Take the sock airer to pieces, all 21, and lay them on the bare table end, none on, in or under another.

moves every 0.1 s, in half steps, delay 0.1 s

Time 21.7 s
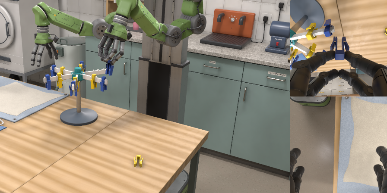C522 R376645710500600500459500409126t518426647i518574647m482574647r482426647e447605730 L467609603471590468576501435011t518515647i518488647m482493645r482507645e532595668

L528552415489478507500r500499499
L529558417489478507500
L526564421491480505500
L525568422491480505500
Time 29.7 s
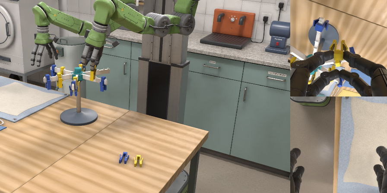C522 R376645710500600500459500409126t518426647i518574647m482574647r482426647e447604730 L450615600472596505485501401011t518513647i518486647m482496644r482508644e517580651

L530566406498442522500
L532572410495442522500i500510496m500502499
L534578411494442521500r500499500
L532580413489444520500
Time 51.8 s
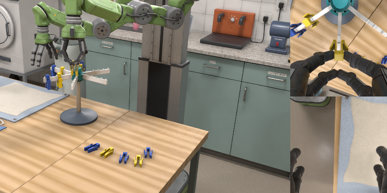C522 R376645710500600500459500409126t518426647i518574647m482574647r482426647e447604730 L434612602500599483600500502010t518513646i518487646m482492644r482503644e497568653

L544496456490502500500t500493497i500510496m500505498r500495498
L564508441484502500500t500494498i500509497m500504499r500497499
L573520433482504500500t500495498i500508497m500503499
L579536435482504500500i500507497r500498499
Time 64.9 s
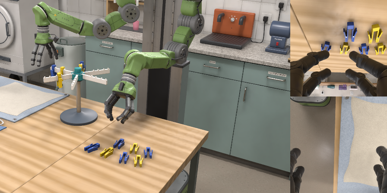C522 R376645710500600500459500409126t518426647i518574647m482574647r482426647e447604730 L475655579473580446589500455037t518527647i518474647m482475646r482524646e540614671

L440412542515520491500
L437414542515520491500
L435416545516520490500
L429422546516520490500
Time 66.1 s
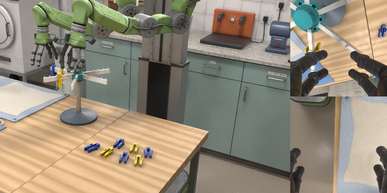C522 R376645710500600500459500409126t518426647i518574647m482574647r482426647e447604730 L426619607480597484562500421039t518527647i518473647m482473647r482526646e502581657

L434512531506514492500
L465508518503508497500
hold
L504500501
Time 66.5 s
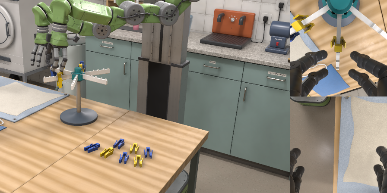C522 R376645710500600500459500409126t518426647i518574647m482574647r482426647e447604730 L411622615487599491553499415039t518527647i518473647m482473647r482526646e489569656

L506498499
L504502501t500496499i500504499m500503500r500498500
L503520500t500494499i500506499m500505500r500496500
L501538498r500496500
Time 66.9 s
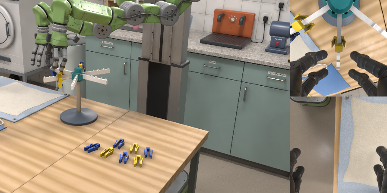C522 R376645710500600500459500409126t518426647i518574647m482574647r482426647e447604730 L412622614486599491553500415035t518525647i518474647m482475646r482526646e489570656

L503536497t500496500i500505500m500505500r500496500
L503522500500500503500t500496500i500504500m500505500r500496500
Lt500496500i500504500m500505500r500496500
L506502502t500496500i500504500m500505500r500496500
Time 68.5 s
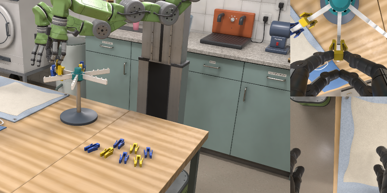C522 R376645710500600500459500409126t518426647i518574647m482574647r482426647e447604730 L411613614485598491553500415010t518513646i518486646m482496643r482507644e489565655

hold
hold
hold
hold
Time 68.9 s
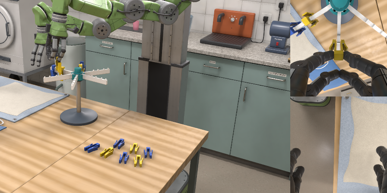C522 R376645710500600500459500409126t518426647i518574647m482574647r482426647e447604730 L411612614485598491553500415010t518513646i518486646m482496644r482507644e489564655

L520492475497498503500t500491496i500513495m500507497r500493497
L536484447495496506500t500492497i500511496m500505498r500495498
L548482425494494511500t500493498i500510497m500503499r500497499
L557486415491494514500i500509497r500498499
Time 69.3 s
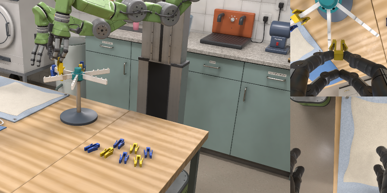C522 R376645710501600500459500409126t518426647i518574647m482574647r482426647e447604730 L417609604481597487555500417011t518513647i518486646m482495644r482508644e493566651

L562496411490492515500t500494497m500502499
L565508414487492516500t500494497i500508497r500498499
L566524422487490516500m500501499
L567540431487490516500t500495498r500499499
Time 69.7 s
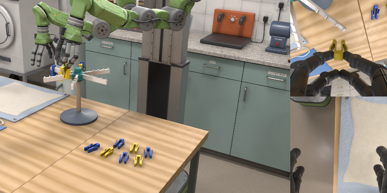C522 R376645710500600500459500409126t518426647i518574647m482574647r482426647e447604730 L430611585471593478560500420011t518513646i518486647m482495644r482509644e504576647

L566558441487490516500m500501500r500499500
L566570451486492517500i500507497
L560582464486492514500
L557590474487490513500
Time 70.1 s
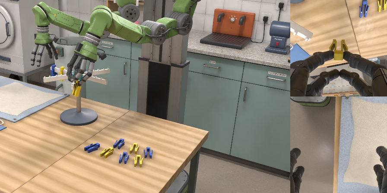C522 R376645710501600500459500409126t518426647i518574647m482574647r482426647e447604730 L443626574462587468565500424012t518513646i518486646m482495644r482509645e517592648

L551594485487492513500
L548598492489492514500
L548598495488492511500
L547598497488494511500
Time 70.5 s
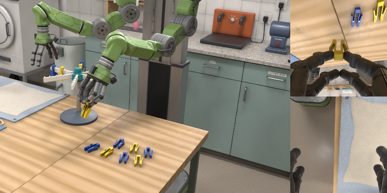C522 R376645710501600500459500409126t518426647i518574647m482574647r482426647e447604730 L453646571457581459569500428012t518513646i518486646m482495644r482509645e528606656

L545598495488494511500
L545596498490492510500
L547580518492494506500
L545562539
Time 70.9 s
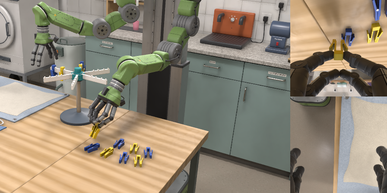C522 R376645710500600500459500409126t518426647i518574647m482574647r482426647e447604730 L462666571454575452573500431012t518513646i518486646m482495644r482509645e536615664

L543554545499500502500
L537552540
L527550527
L514540514
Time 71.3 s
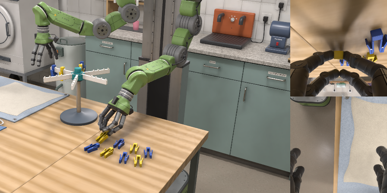C522 R376645710500600500459500409126t518426647i518574647m482574647r482426647e447604730 L469676579454574451573500431011t518513646i518486646m482495644r482509645e542619671

L506524505
hold
Li500506498
hold
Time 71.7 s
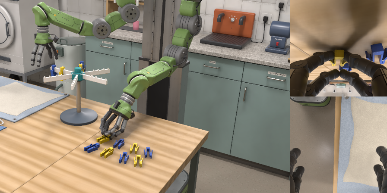C522 R376645710500600500459500409126t518426647i518574647m482574647r482426647e447604730 L470680579454574451573500431010t518512646i518486646m482495644r482509645e543620672

Lt500497499i500505499m500501500
L503498503t500499500i500502500m500501500r500499500
L502494501t500500499i500499500m500499500r500501500
L502490501t500501500r500502500
L500480500t500501500i500499500m500498500r500502500
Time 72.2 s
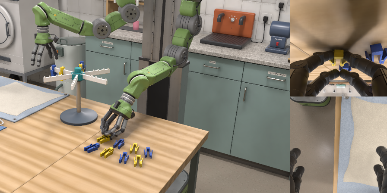C522 R376645710500600500459500409126t518426647i518574647m482574647r482426647e447604730 L470679580454574451573500431013t518514646i518485646m482494645r482509645e543620672

L500460503t500502500i500498500m500497500r500503500
L497434503501498498500t500506500i500494500m500491501r500507501
L495412506507496495500t500511500i500489500m500483501r500513501
L490400510510494490500t500510500i500490500m500484501r500513501
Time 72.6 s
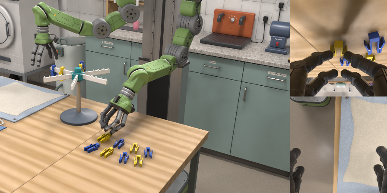C522 R376645710500600500459500409126t518426647i518574647m482574647r482426647e447604730 L470671580455575451573500432019t518517646i518482646m482490645r482513645e543619673

L484394513513490487500i500495500m500488501
L480390515516488487500i500498500r500505501
L478390518519488487500
L476392519520488485500
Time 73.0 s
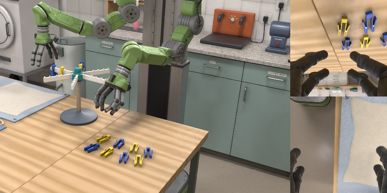C522 R376645710500600500459500409126t518426647i518574647m482574647r482426647e447604730 L467650583463582456577500437037t518527646i518473646m482474646r482526646e538613669

L474394528520484485500
L470398537520482485500
L465408552521480486500
L460418565522476489500
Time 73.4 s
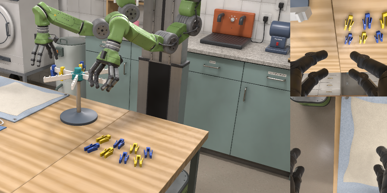C522 R376645710500600500459500409126t518426647i518574647m482574647r482426647e447604730 L461628589477590464584500446038t518527646i518473646m482474646r482527647e527600662

L454438579520472491500
L452458587518470491500
L451478595515470494500
L453494599514470496500
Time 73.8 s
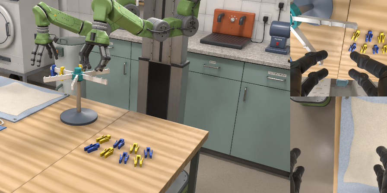C522 R376645710500600500459500409126t518426647i518574647m482574647r482426647e447604730 L452615605489596473593500463038t518527646i518473646m482473646r482527647e517586662

L456508598510472498500
L457516597507472498500
L457522597507472501500
L459524595507474501500
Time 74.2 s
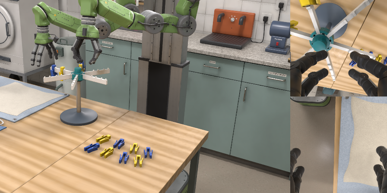C522 R376645710500600500459500409126t518426647i518574647m482574647r482426647e447604730 L440617628497598479599500487038t518527646i518473646m482473646r482527647e509579671

L463522583507478501500
L471516567504482501500
L487510538504490501500
L498502512502496501500
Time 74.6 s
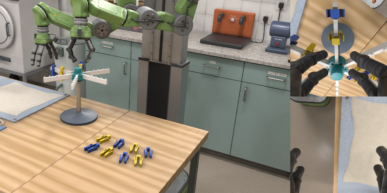C522 R376645710500600500459500409126t518426647i518574647m482574647r482426647e447604730 L433621643500598482600500501038t518527646i518473646m482473646r482527647e506577676

L503498500
hold
hold
hold
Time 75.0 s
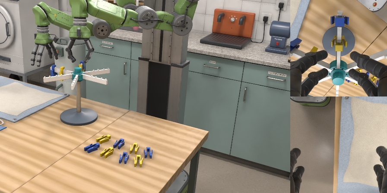C522 R376645710500600500459500409126t518426647i518574647m482574647r482426647e447604730 L433622645500598482600500503038t518527646i518473646m482473646r482527647e505577676

L502498501
hold
hold
L503498500
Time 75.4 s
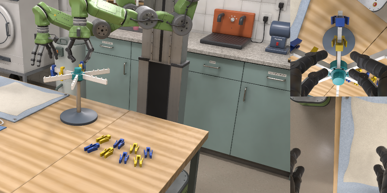C522 R376645710501600500459500409126t518426647i518574647m482574647r482426647e447604730 L432622645500598482600500503038t518527646i518473646m482473646r482527647e505577676

hold
hold
L504526501t500496500i500505500m500504500r500494499
L503544503
L503540503t500496500i500505500m500504500r500495500
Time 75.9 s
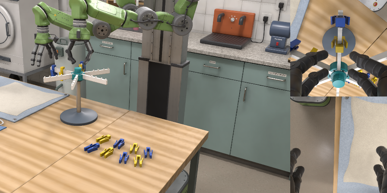C522 R376645710500600500459500409126t518426647i518574647m482574647r482426647e447604730 L432627645501598482600500503031t518524646i518476646m482476646r482523646e505580676

L504522501t500496500i500505500m500504500r500496500
L504510501t500496500i500505500m500504500r500496500
Lt500496500i500505500m500504500r500495500
Lt500496500i500505500m500504500r500496500
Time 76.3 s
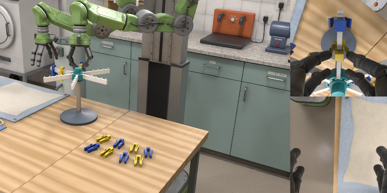C522 R376645710500600500459500409126t518426647i518574647m482574647r482426647e447604730 L432630645500598482600500503021t518519646i518482646m482481646r482518646e506581676

Lt500496500i500505500m500504500r500496500
Lt500496500i500505500m500504500r500495500
L504496501t501500500i500505500m500504500
L504486501i500501500m500504500r500496500
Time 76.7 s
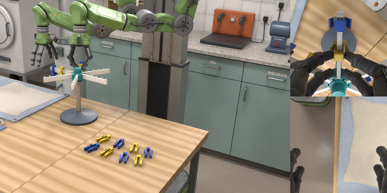C522 R376645710500600500459500409126t518426647i518574647m482574647r482426647e447604730 L432630645500598482600500503015t518516647i518486647m482485646r482513646e506581676

L503472500t500501500i500499500m500504500
L502452501t500496499i500505498m500503499r500497499
L503438503t500492497i500512495m500508496r500491496
L503434503t500488495i500518492m500513493r500486493
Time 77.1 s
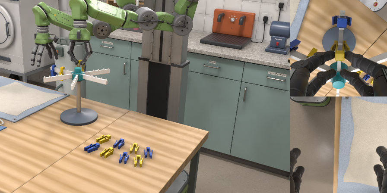C522 R376645710500600500459500409126t518426647i518574647m482574647r482426647e447604730 L432622645500598482600500503013t519516647i518487647m482489646r482509646e505578676

L503438500t500488495m500512495r500488494
L503460500m500509496
hold
hold
